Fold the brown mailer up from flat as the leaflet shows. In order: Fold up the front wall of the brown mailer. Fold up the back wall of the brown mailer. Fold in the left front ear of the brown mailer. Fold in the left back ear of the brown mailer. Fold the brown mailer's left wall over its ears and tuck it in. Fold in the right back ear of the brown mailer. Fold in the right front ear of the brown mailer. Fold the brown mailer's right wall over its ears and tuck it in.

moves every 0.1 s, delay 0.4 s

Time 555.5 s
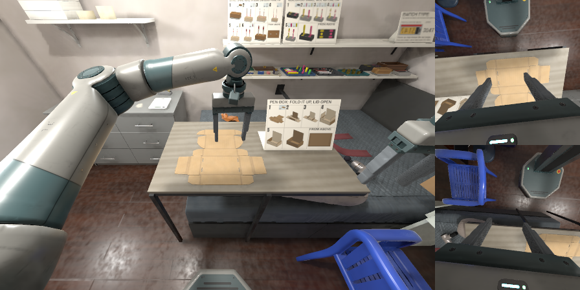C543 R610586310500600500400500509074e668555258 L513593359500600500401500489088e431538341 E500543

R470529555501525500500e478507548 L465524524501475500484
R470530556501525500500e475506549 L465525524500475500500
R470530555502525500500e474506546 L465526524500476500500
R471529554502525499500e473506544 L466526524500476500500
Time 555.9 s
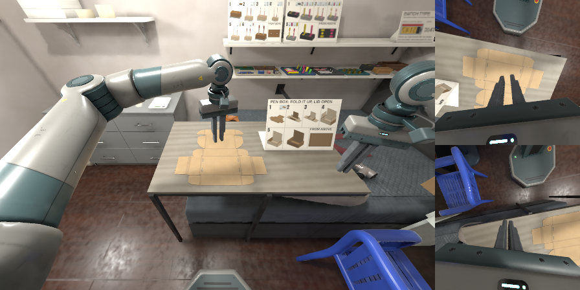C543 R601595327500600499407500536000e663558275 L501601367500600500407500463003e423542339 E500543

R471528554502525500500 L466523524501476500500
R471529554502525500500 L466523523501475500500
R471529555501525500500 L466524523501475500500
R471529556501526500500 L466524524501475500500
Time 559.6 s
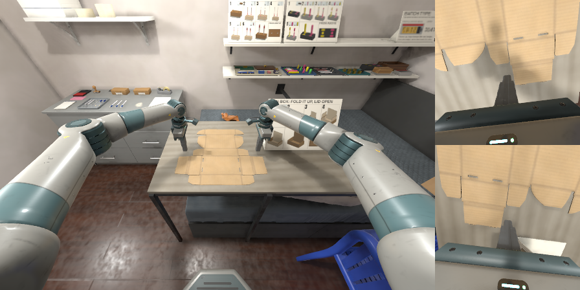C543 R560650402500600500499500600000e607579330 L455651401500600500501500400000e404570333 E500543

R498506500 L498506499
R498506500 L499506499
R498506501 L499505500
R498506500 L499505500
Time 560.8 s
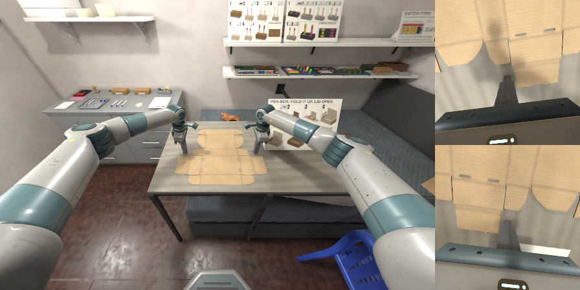C543 R559658403500600500499500600000e603582330 L454658402500600500501500400000e406574332 E500543

R500499499 L500498499
hold
hold
hold
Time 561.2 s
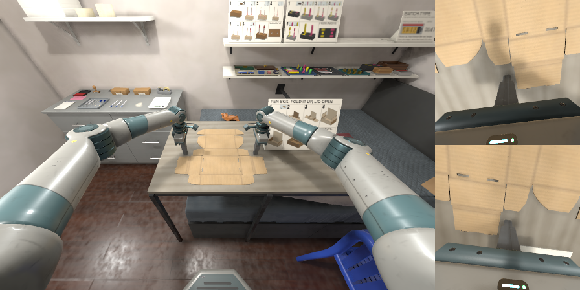C543 R559660403500600500499500600000e603583330 L454660402500600500501500400000e406575333 E500543

hold
hold
R500499495 L499499494500499501500
R500500490500500499500 L499499489
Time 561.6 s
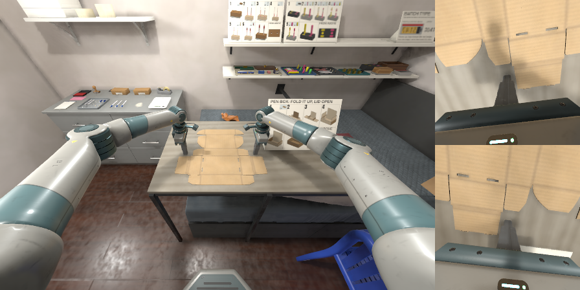C543 R559660403500600500499500600000e603583330 L454659402500600500501500400000e407575333 E500543

R500500484 L499499484
R500499479 L499499480
R500500474 L500499476
R500500471 L500500473
R499500469 L500499470
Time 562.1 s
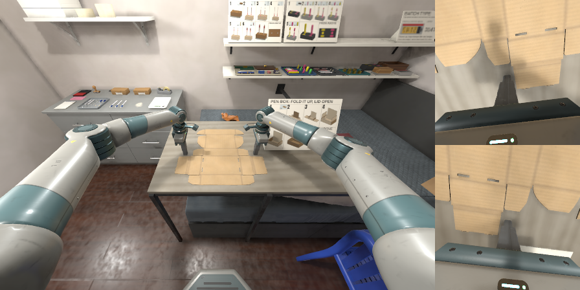C543 R559660402500600500499500600000e604583330 L454659401500600500501500400000e406575332 E500543

R500499468 L500499469
R500499467 L500499468
R501500468 L501500469
R501500472 L501500473
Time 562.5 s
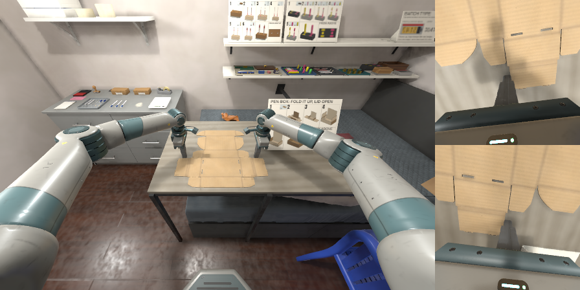C543 R559660395501600501499500600000e609584327 L454659394499600500501500400000e400575330 E500543

R500500478 L500499477
R500500485 L500499485
hold
hold
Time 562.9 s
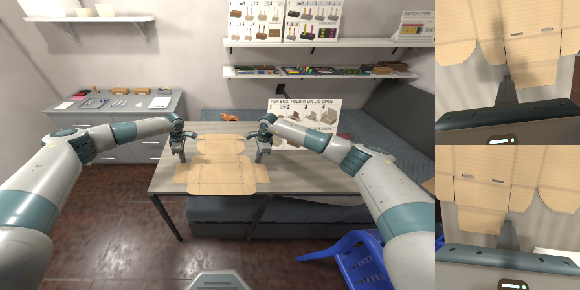C543 R559660385501600500499500600000e616585323 L454659385499600500501500400000e394575327 E500543

hold
hold
R501485501 L500477500
R502469502 L500458499502501498500
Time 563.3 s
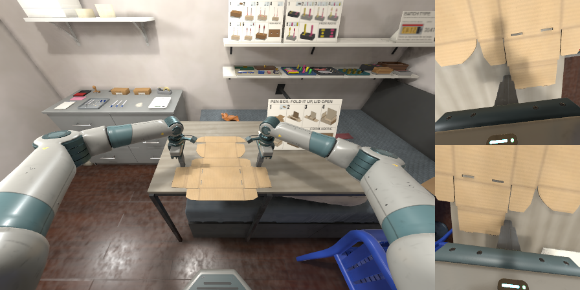C543 R559660380501600500499500600000e620586321 L454660379499600500501500400000e390575325 E500543

R501455504499501502500 L502452491506503493500
R501452502497502505500 L503463477509505488540
R499458501494504508500 L505476467512507483540
R498466500491505511540 L506484462513508481540
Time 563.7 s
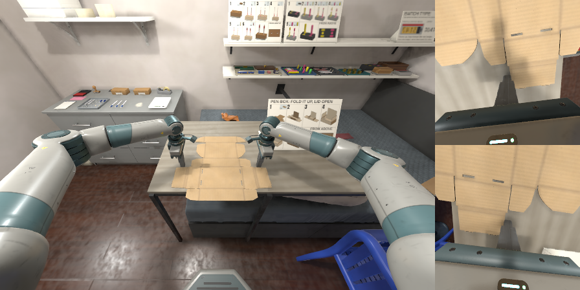C543 R559658380501600500499500600000e620586320 L454657379500600500501500400000e390575325 E500543

R498475499490506512540 L507489461514508481500
R498480498489506513540 L508491461514508481500
R498482497489507513540 L509492461514508481500
R498483497489506513535 L509493461513508480500e460510449
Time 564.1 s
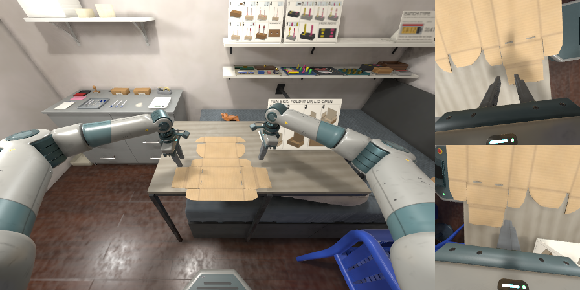C543 R559644381495600496502504600000e621580322 L455645373513599510496511401050e379570319 E500543

R497483497490506513500 L508493461513508480500e463508448
R497485497490506513500 L507493461513508480500e466506447
R497485497490507513500 L507493461514508481500
R498486497490507513500 L507493462514508481500
